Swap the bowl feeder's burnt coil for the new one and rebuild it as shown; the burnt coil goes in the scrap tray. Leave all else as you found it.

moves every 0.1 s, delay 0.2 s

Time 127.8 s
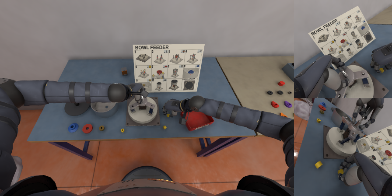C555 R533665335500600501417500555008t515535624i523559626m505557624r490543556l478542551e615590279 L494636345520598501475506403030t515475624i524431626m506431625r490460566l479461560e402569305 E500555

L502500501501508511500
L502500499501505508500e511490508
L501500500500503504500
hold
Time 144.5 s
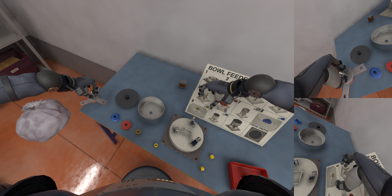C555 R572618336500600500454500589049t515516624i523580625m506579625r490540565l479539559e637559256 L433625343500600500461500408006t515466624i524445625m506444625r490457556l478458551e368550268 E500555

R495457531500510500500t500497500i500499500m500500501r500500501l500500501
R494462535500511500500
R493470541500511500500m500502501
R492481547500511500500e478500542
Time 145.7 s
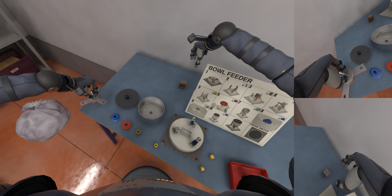C555 R563614386500600499505501600047t515516624i523577625m506577626r490540566l479539559e611567296 L433625343500600500461500408006t515466624i524445625m506444625r490457556l478458551e368550268 E500555

R499554509501510500500e484521506
R499553509501510499500e481520507
R499549509501510499500e479520506
R499539507501508500500
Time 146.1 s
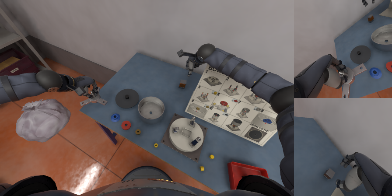C555 R563636391500600499520501598047t515516624i523577625m506577626r490540566l479539559e603576299 L433625343500600500461500408006t515466624i524445625m506444625r490457556l478458551e368550268 E500555

R499527504501505500500
R500514501
hold
hold
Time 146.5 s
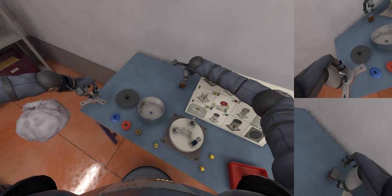C555 R562647392500600500526500596047t515516624i523577625m506577626r490540566l479539559e597582300 L433625343500600500461500408006t515466624i524445625m506444625r490457556l478458551e368550268 E500555

R500500499500500500500
R500500500
hold
R500503500
R500511499
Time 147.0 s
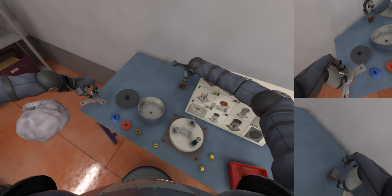C555 R562647392500600500527500596047t515516624i523577625m506577626r490540566l479539559e597582300 L433625343500600500461500408006t515466624i524445625m506444625r490457556l478458551e368550268 E500555

R500517498 Li497513495m500508496
R499517498
R500514499
R500511499
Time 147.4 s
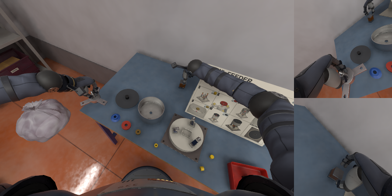C555 R562653392500600500526500596047t515516624i523577625m506577626r490540566l479539559e596585300 L433625343500600500461500408006t515466624i523445625m507444625r490457556l478458551e368550268 E500555

R500507499
hold
R501500500
hold
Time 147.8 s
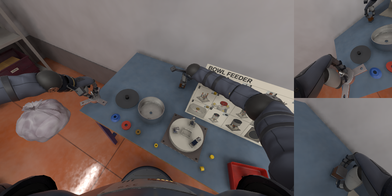C555 R562656392500600500526500596047t515516624i523577625m506577626r490540566l479539559e594587300 L433625343500600500461500408006t515466624i523445625m507444625r490457556l478458551e368550268 E500555

hold
Rt500505500i500495500m500494499
hold
Rt500505500i500495500m500495500
Rt500504500i500495500m500496500
Rt500503500i500495500m500496500
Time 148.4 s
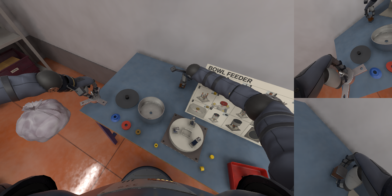C555 R562656392500600500526500596037t515520624i523573625m506572625r490540566l479539559e594587300 L433625343500600500461500408006t515466624i523445625m507444625r490457556l478458551e368550268 E500555

Rt500503500i500495500m500495500
Rt500503500i500498500m500495500
Rt500503500i500501500m500501500
Rt500504500i500501500
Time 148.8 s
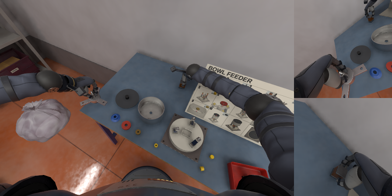C555 R562656392500600500526500596030t515523624i524569626m506569625r490540566l479539559e594586300 L433625343500600500461500408006t515466624i523445625m507444625r490457556l478458551e368550268 E500555

Rt500506499i500496499m500496499
Rt501513497i499491498m500491497r500500497l500500497
R500500500t502519494i499488497m500488496l501500497
Rt502519494r500500497
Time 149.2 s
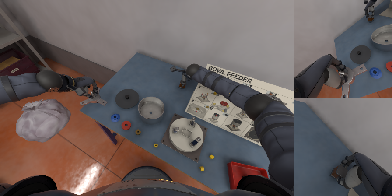C555 R562656392500600500526500596027t515526624i524568625m506568625r490540564l478539558e594587300 L433625343500600500461500408006t515466624i523445625m507444625r490457556l478458551e368550268 E500555

Rt502520494i499489497m499489496r500500497l501501498
Rl500500498
Rr500500497l500500498
Rr500500497l500500498
hold
Rr500501497l500501498
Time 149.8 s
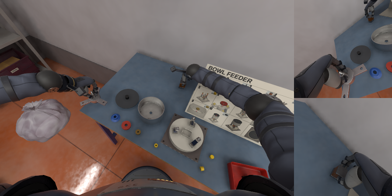C555 R562656392500600500526500596026t515526624i524567625m506567625r490540560l479540554e594587300 L433625343500600500461500408006t515466624i523445625m507444625r490457556l478458551e368550268 E500555

R499493499
R498481498
R491471493500499500500m500490497r499501499l500501499e511488500
R478470482500497500500e512489499
